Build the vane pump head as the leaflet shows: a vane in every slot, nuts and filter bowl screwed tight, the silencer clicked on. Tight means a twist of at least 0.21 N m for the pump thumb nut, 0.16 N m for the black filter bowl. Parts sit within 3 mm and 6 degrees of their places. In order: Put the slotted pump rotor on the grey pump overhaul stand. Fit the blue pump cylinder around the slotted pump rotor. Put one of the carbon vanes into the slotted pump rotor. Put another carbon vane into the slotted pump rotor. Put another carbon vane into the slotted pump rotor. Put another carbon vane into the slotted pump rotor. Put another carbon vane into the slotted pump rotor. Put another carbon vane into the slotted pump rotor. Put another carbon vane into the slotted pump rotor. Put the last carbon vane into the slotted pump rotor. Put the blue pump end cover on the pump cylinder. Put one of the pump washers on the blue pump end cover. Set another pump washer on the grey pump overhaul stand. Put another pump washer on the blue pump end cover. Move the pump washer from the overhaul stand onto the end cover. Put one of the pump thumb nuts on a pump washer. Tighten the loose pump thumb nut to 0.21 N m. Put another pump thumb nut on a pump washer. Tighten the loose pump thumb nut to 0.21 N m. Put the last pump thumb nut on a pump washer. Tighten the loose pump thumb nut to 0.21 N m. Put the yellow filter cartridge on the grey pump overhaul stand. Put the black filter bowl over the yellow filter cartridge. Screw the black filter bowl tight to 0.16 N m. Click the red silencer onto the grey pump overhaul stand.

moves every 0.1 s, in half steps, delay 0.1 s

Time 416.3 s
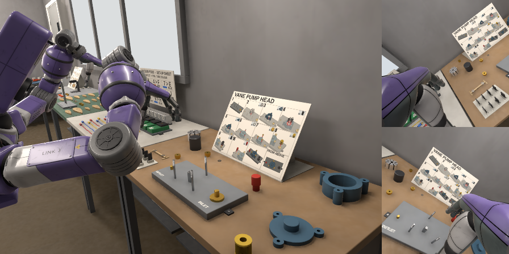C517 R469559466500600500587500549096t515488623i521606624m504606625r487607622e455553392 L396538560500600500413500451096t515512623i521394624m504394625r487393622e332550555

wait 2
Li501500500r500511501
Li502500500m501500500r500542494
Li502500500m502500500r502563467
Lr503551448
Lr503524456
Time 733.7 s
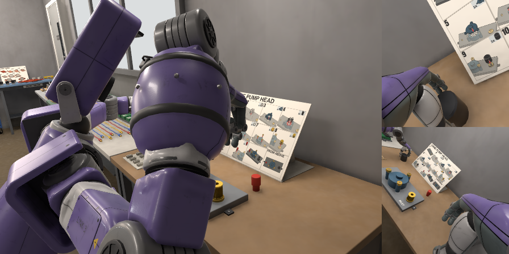C517 R511548374500600500559500580052t515513624i523580625m506581625r490540566e487553304 L495615574500600500428500431078t515499624i524407626m506407626r490460566e408559530

hold
Lt500498500i500501500m500502500
Lt500495500i500504500m500505500
hold
Lt500496500i500504500m500505500
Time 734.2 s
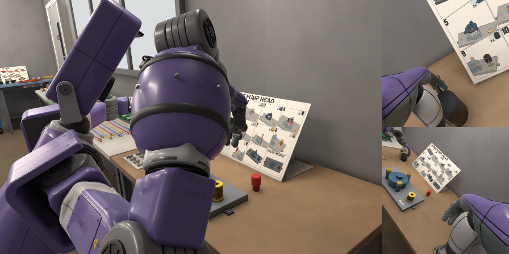C517 R511548374500600500559500580052t515513624i523580625m506581625r490540566e487553304 L495615574500600500428500431073t515497624i524409626m506410626r490460566e408559530

Lt500496500i500504500m500505500
Lt500496500m500505500
Lt500496500i500504500m500505500
Lt500496500i500504500m500505500
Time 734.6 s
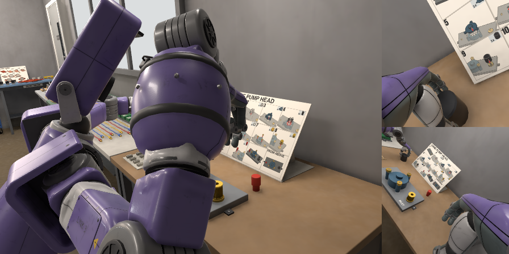C517 R511548374500600500559500580052t515513624i523580625m506581625r490540566e487553304 L495615574500600500428500431063t515492624i524413626m506416626r490460566e408559530

Lt500496500i500504500m500505500
Lt500496500i500504500m500506500
Lt500496500i500504500m501506500
Lt500501500i500504500m501500500
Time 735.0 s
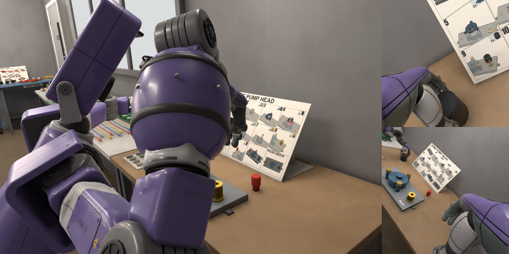C517 R511548374500600500559500580052t515513624i523580625m506581625r490540566e487553304 L495615574500600500428500431054t515489624i524418626m506421626r490460566e408559530

Li500505500
Li500505500
Lt500494500i500502500m500505499
Lt501481498i499506499m499510498r500499498
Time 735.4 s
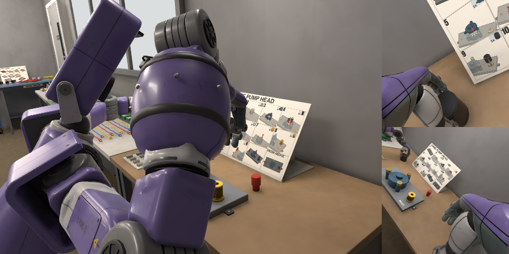C517 R511548374500600500559500580052t515513624i523580625m506581625r490540566e487553304 L495615574500600500428500431054t515491624i524422626m507421626r490460566e408559530

Lt502471495i499511498m499514496r500500497
L500496500t502469494i499513497m499514496
L500478500t502469493i499515497m500517495r500500497
L501456498r500500497
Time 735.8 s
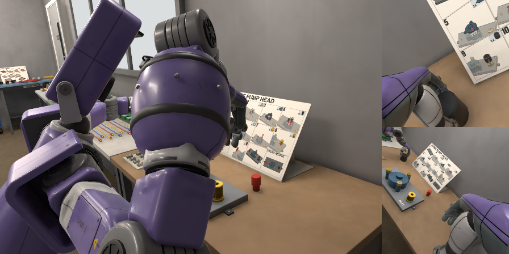C517 R511548374500600500559500580052t515513624i523580625m506581625r490540566e487553304 L495614574500600500428500431050t515487624i524423625m506423625r490460563e408559530

L501434492500502500500
L501420486500504500500i498515497r500500497e494468500
L505414470500506500500e497460497
L511416451500506500500
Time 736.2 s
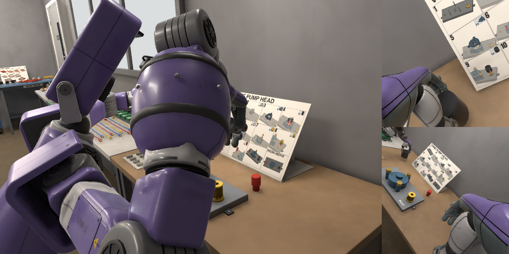C517 R511548374500600500559500580052t515513624i523580625m506581625r490540566e487553304 L496600572500600500426500432049t515487624i524423625m507423625r490460559e406553529

L514424426500506500500r500499498
L513444406499506502500
L513466396499506502500
L516484390499506502500r500499499
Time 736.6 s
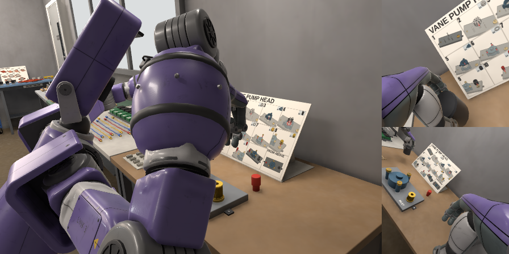C517 R511548374500600500559500580052t515513624i523580625m506581625r490540566e487553304 L498586555500600500423500436049t515487624i524423625m507423625r490459557e405548529

L516494384500506500500e508486497
L514498383500506500500e510482496
L515500381498506499500r500499499
L517498382497506501500
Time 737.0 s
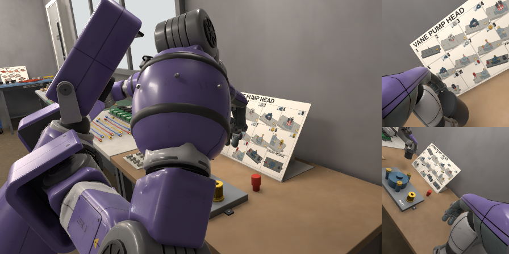C517 R511547374500600500559500580052t515513624i523580625m506581625r490540566e486552304 L501585531500600501421501439049t515487624i524423625m507423625r490458556e408545528

L516496388497506501500
L517494386499508502500
L514496387500508500500e550478481
L513500385500506500500e554476478
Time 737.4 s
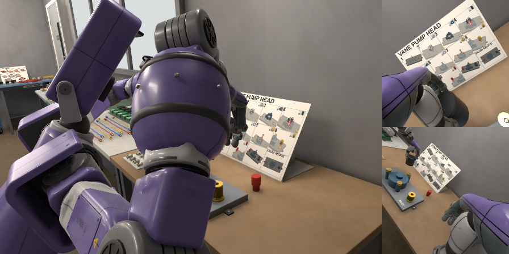C517 R511548374500600500559500580052t515513624i523580625m506581625r490540566e487553304 L504584507500600501418500443049t515487624i524423625m506423625r490457556e417542525

L513504387497506501500e558476473
L513504387497506501500
L512504389500506500500
L514502389500506500500
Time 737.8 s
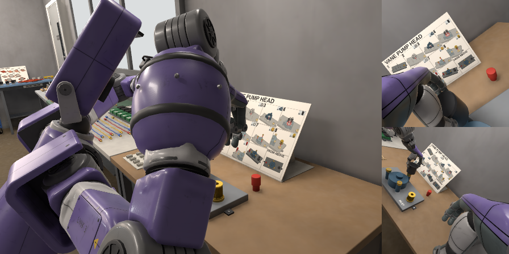C517 R511548374500600500559500580052t515513624i523580625m506581625r490540566e487553304 L507585484500600500416500446049t515487624i524423625m506423625r490457556e430538519

L513504385500506500500e574482448
L515506386500506500500e575484441
L517510393498506499500e569488439
L516518410497506501500e559494444
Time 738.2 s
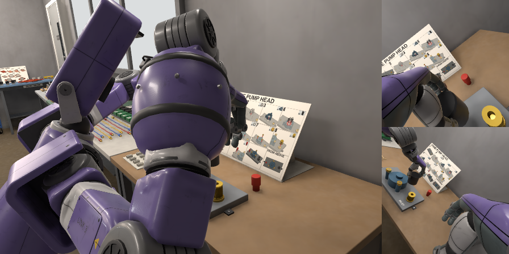C517 R511547374500600500559500580052t515513624i523580625m506581625r490540566e487552304 L510586460500600501414500450049t515487624i524423625m506423625r490457556e446535507

L511532440e543510463
L504538469500504500500e524516482
L500526489e511514494
Le503504499
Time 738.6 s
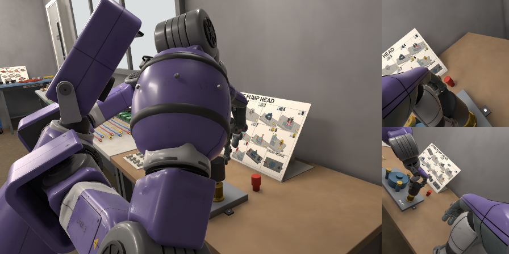C517 R511548374500600500559500580052t515513624i523580625m506581625r490540566e487553304 L512592448499600500412500452049t515487624i524423625m506423625r490457556e452537502

hold
hold
hold
L499504502
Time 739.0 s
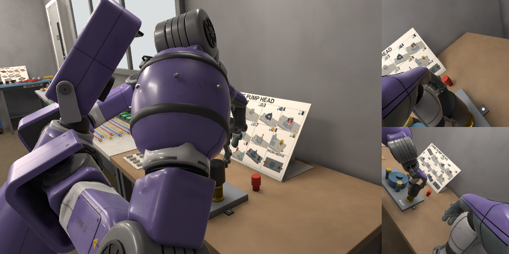C517 R511548374500600500559500580052t515513624i523580625m506581625r490540566e486552303 L512593448500600500412500452049t515487624i524423625m506423625r490457556e452537502

L497510501
L497512501
L497512501
L500514500
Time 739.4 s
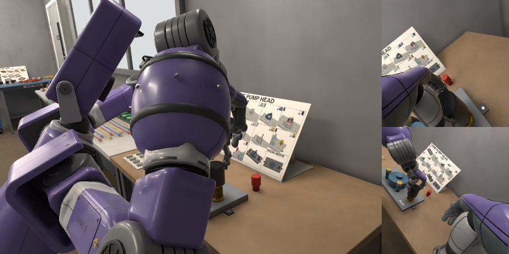C517 R511548374500600500559500580052t515513624i523580625m506581625r490540566e486552303 L511595449500600500412500452049t515487624i524423625m506423625r490457556e452538502

L500514500
L498512499
L498510499
L501510498
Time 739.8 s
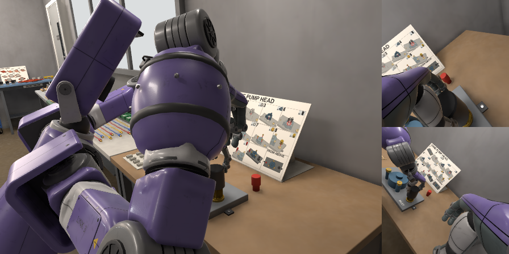C517 R511548374500600500559500580052t515513624i523580625m506581625r490540566e486552303 L511598448500600500412500452049t515487624i524423625m506423625r490457556e452540503

L500510500
L497510501
L497510501
L500510500
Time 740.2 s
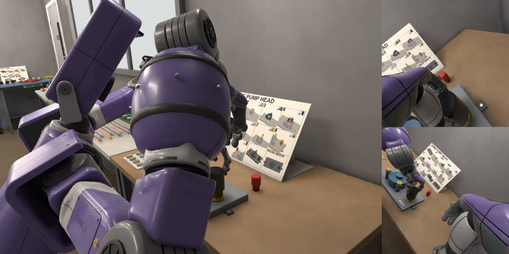C517 R511548374500600500559500580052t515513624i523580625m506581625r490540566e486552303 L511600449500600500412500452049t515487624i524423625m506423625r490457556e453541503

L501512498
L501512498
L503512499
L502510501
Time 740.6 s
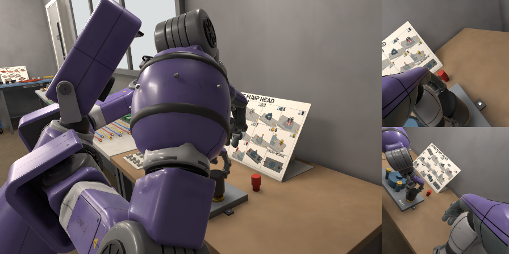C517 R511548374500600500559500580052t515513624i523580625m506581625r490540566e486552303 L511602448500600500412500452049t515487624i524423625m506423625r490457556e453543503

L500510500
L499512502
L499512502
L499510502
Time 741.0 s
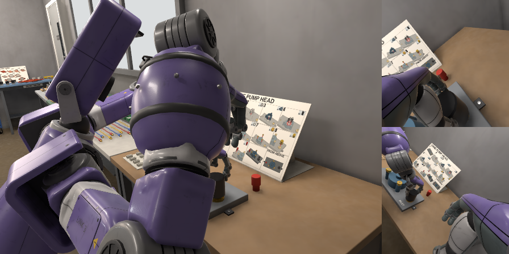C517 R511548374500600500559500580052t515513624i523580625m506581625r490540566e486552303 L511605448500600500412500452049t515487624i524423625m506423625r490457556e454544503

L500508500
L501508498
L501508498
hold
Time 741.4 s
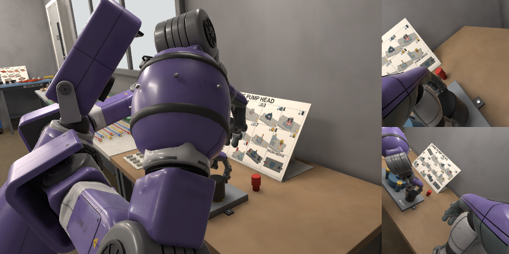C517 R511548374500600500559500580052t515513624i523580625m506581625r490540566e486552303 L511607448500600500412500453049t515487624i524423625m506423625r490457556e454545503

L500504500
L500500500
L498498499
hold
Lt500471494i498516497
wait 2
Lt500472494m500517495
Lt500486498i499507499m500508498
Lt501500500i500499500m500500501
Lt500501500m500499500
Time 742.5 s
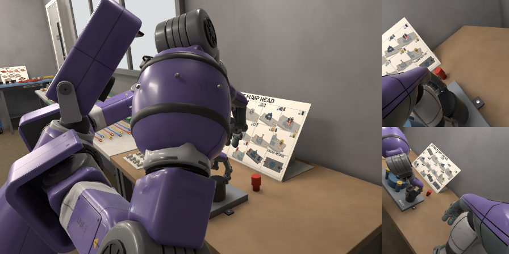C517 R511548374500600500559500580052t515513624i523580625m506581625r490540566e486552303 L512607448499600500412499452050t515487624i524422625m507421626r490457556e454545502

Lt500502500i500499500m500499500
Lt500502500i500499500m500499499
Lt500503500i500497500m500498500
Lt500505500i500493500m500494499r500502504
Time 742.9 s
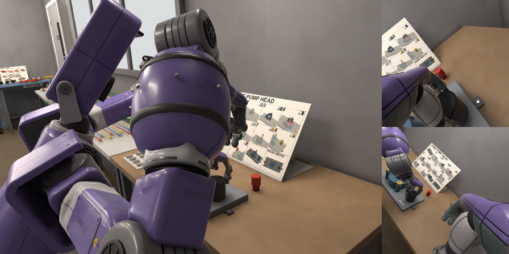C517 R511548374500600500559500580052t515513624i523580625m506581625r490540566e486552304 L511607448500600500412500453056t516490624i524419625m506418626r490457556e454545503

Lt500503500i499494500r500503506
Li499498500m500497500r500503507
Lr500501506
L494504504t499499500m500501500r500500504
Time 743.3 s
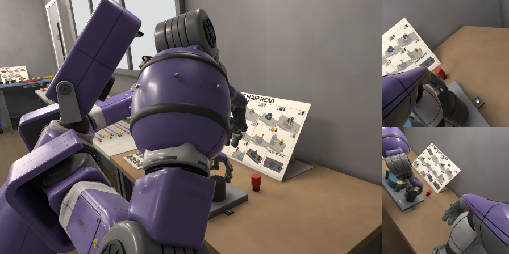C517 R511548374500600500559500580052t515513624i523580625m506581625r490540566e486552303 L511607448500600500412500452064t516493624i523414625m507414626r490460563e454545503

L487508512
L473508513r500500501
L456504508r500500501
L472502478i500502500
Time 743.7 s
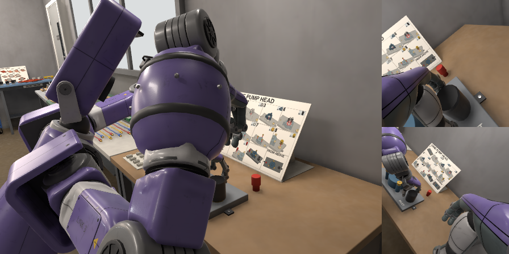C517 R511548374500600500559500580052t515513624i523580625m506581625r490540566e486552303 L506608451500600500412500452066t515492624i524408625m507415625r490460566e451546506

L511502435i500508500e544496449
L550504440i500514501
L576506483i500517501m502509500
L554506547500500500500i499508500m501512500
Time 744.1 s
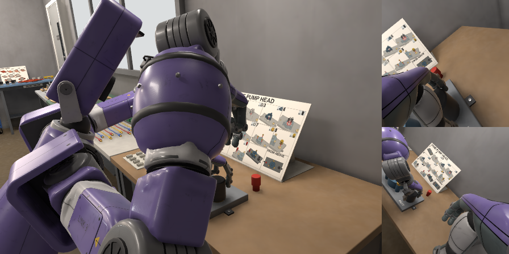C517 R511548374500600500559500580052t515513624i523580625m506581625r490540566e487552304 L514609443499600500412499452062t515492624i524417625m506413625r490460566e458547498

L503502589i500499500m500503500e451500558
L450500566i500496500
L424496513t491487501m500498500
L449498450t496491500
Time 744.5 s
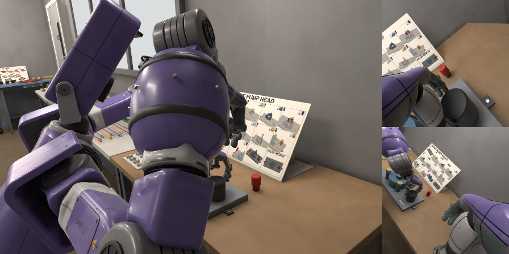C517 R510547375500600500559500580052t515513624i523580625m506581625r490540566e487553304 L507609454500600500412500452062t515493624i524416625m506416625r490460566e450547507

L503500417t499498500m500499500e550494444
L547502435t500501500e551500441
Re498498499 L568502480i501513501m501507500e525504469
L548500541t501501500m501510500e490506513
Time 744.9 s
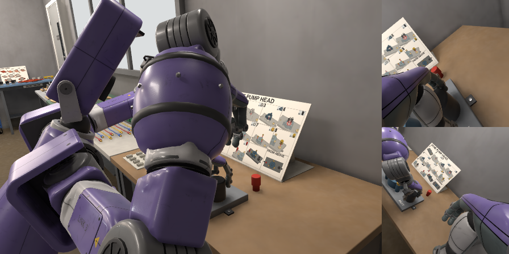C517 R511547374500600500559499580052t515513624i523580625m506581625r490540566e486552303 L514609444500600501413500451063t514491624i524415625m506413625r490460566e458546498

L501500580i500501500m500503500e455502555
L455496560i500499500m500500499e451494554
L429496511t493489500i500498500m500499500e472494528
L452500449t497493500e516494482
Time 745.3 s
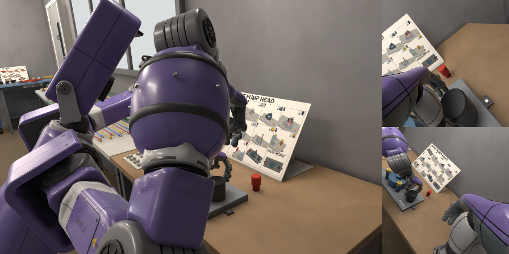C517 R510548375500600500559500580052t515513624i523580625m506581625r490540566e486552303 L507609453500600500412500452063t515493624i524415625m506415625r490460566e451546507

L502500415t499498500e551494443
L547500430t501500500i501509501
L571498479i501514501m502510499
L550496543i500506500m501512499
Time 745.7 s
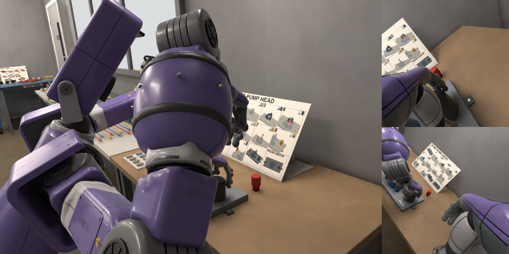C517 R511548374500600500559500580052t515513624i523580625m506581625r490540566e487552304 L515608443499600501413500451062t515491624i524415625m506413625r490460566e459547497

L497498585i500501500m500503500
L449500564t498499500i500498500m500499500e446494560
L423500515t492491500e464486535
L448502452t496494500
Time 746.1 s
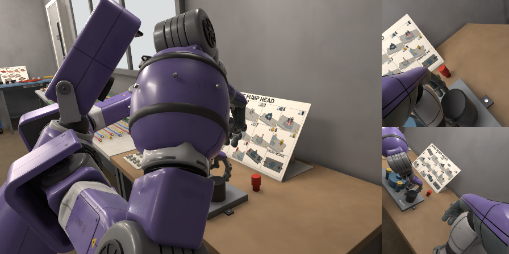C517 R510547375500600500559500581052t515513624i523580625m506581625r490540566e486552303 L507608453500600500412500452063t515493624i524415625m507415625r490460566e450546507

L503502415t499498500
L550502427t501500500i501510501
L571502472i501516501m501509500e528504466
L547498538i500506500m500512500
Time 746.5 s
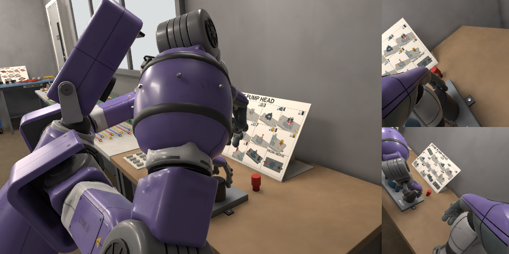C517 R511548374500600500559500580052t515513624i523580625m506581625r490540566e487553304 L514609442499600500413500451062t515491624i524415625m506413625r490460566e459547497

L496496582i500501500m500503500
L448498566i500498500
L427498516t494492500m500498500e467494534
Re498498499 L451498455e512488485
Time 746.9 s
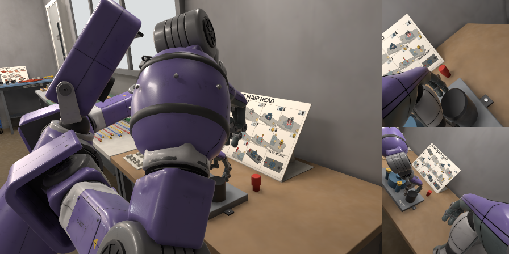C517 R510547375500600500559500580052t515513624i523580625m506581625r490540566e486552303 L507608453500600500412500452062t515493624i524415625m506416625r490460566e450547507

L505496416t500499500e552490439
L550500429
L573502477i501516502m502508500
L550502543i500507501m501512500
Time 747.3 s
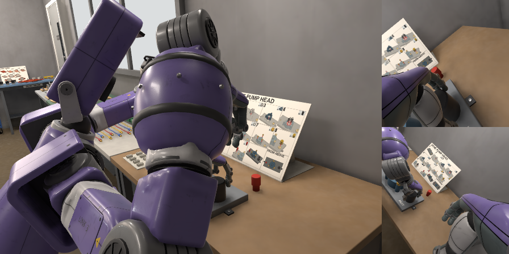C517 R511548374500600500559500580052t515513624i523580625m506581625r490540566e487552304 L514608443499600501413500451063t515492624i524415625m506412625r490460566e458547498

L497500583i500501500m500503500e450500560
L450502566i500498500e447494559
Re500500500 L422502517t493490501m500499500e464492535
L446504453m500499500e511494487
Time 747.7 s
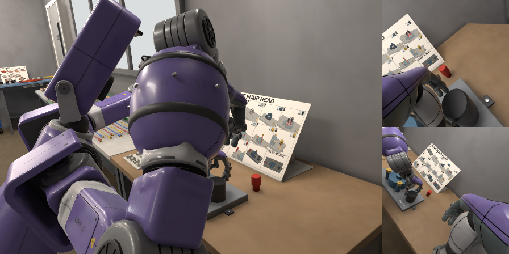C517 R510547375501600500559499581052t515513624i523580625m506581625r490540566e486552303 L507608453500600500412500452062t515493624i524415626m506416625r490460566e450546507

L505502418t499499500e552502445
L551500432e555504438
Re500500500 L573500473i502515501e529506464
L549500534i500508500m501511500e490502513
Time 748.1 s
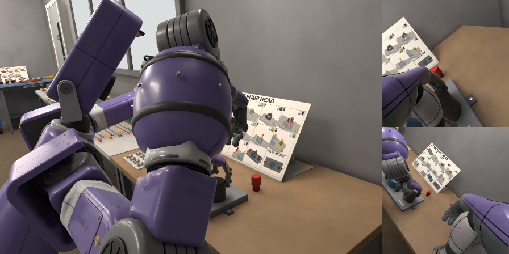C517 R511548374500600500559499580052t515513624i523580625m506581625r490540566e486552303 L514608443499600500413500451063t514491624i524415626m506413625r490460566e458546498

L497504578t501500500i500501500m500503500e454506557
L450500560e449500559
L422502512t495491501i500498500m500499500e468494532
L447498449t498495500e516492482
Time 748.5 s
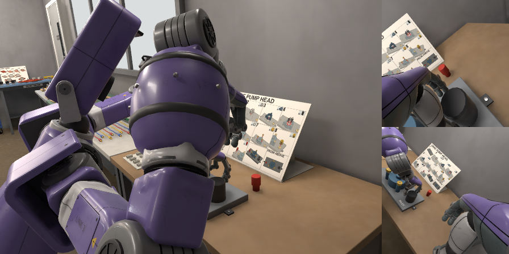C517 R510547375500600500559500581052t515513624i523580625m506581625r490540566e486552303 L506609453500600500412500452063t515492624i524414625m506415625r490460566e450546507

Re502500501 L503494415t499499500e552494439
L551494430i501512501e552500439
L572498477t500501500i501519501m502509499e524504471
L550500541i500510500m502514499
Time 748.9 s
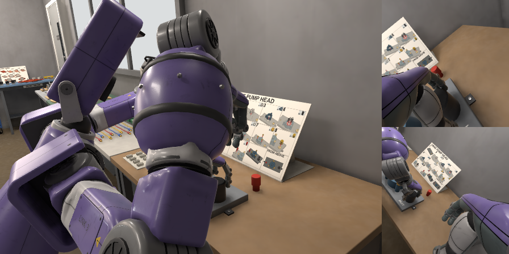C517 R511548374500600500559499580052t515513624i523580625m506581625r490540566e487552304 L514608443499600500413500451063t515491624i523415625m506412625r490460566e458546498

L503502585i500501500m501504500
L455500566i500497500m501500500
L425496511t495490500m500498500e468492532
L449496450t498494500i500498500e514486482
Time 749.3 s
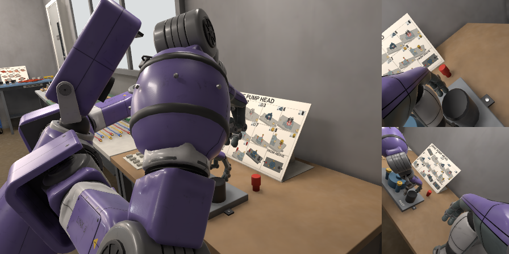C517 R510547375500600500559500581052t515513624i523580625m506581625r490540566e487553304 L507608453500600500412500452062t515493624i524416625m507415625r490460566e450547507

L500496412t500498500e554494440
L548500429i502509501e555504438
Re500500500 L569500473t501501500i502516502m502508500e528506468
L547500534i501511501m502513500e490506513
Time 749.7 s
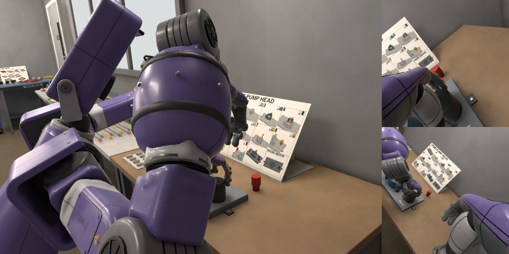C517 R511548374500600500559500580052t515513624i523580625m506581625r490540566e486552303 L513608443499600500413500451063t515491624i524414625m506412625r490460566e458546498

L500498577i500502500m500504500e455504555
L469496563i500498500m500500501e453496553
Re500500500 L464498516t494493500m500499500e478494523
L480500475t496493500m500499500e508498490
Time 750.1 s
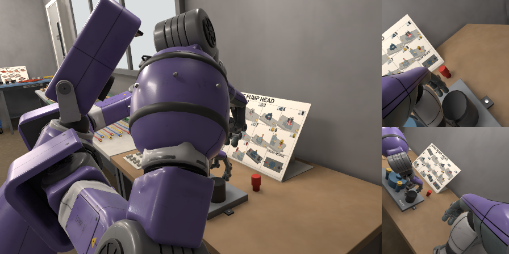C517 R510547375501600500559500581052t515513624i523580625m506581625r490540566e486552303 L510607453500600500412500452063t516493624i524415626m506415626r490460566e451546506

L501502466t499498501e518498481
L510498476
Lt501501500
hold
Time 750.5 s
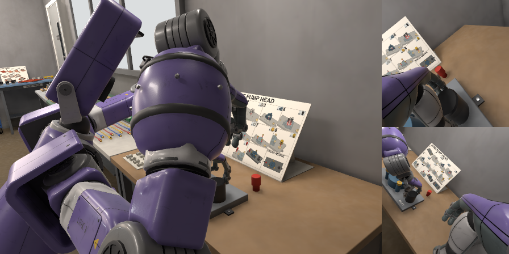C517 R511548374500600500559500580052t515513624i523580625m506581625r490540566e487553304 L510608448500600500412500452062t515491625i524414626m506415625r490460566e454546503

hold
L503500499
L507502498
L510504497
hold
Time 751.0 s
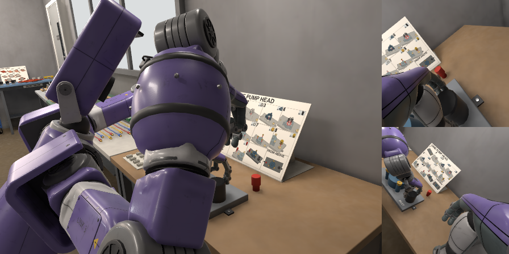C517 R511548374500600500559500580052t515513624i523580625m506581625r490540566e487553304 L511608448500600500412500452062t515492624i524415626m506415625r490460566e455546502

hold
hold
Lt500495500i500504500m500505500
L502500501
Lt500495500i500504500m500505500
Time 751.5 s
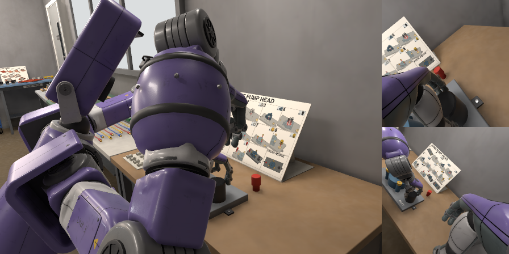C517 R511548374500600500559500580052t515513624i523580625m506581625r490540566e487553304 L512608448500600500412500452057t515490624i524417626m506417625r490460566e455546502

Lt500501500i500505500m500505500
Li500505500m500501500
Li500505500
Lt500494500i500502499m500503499
Lt501482498i499507499m500509498r500499498
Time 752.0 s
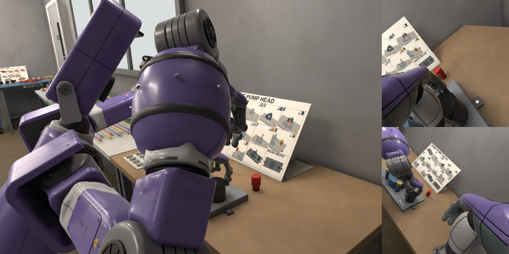C517 R511548374500600500559500580052t515513624i523580625m506581625r490540566e487553304 L512608448500600500412500452052t515488624i524422625m506421625r490460566e455546502

Lt502472495i499512498m500513497r500500497
Lt502470494i498514498m500514496r500500497
Lt502470494i498516497m500516496r500500497
L500498500500510500500r500500497
L500500500500530500500r500500497
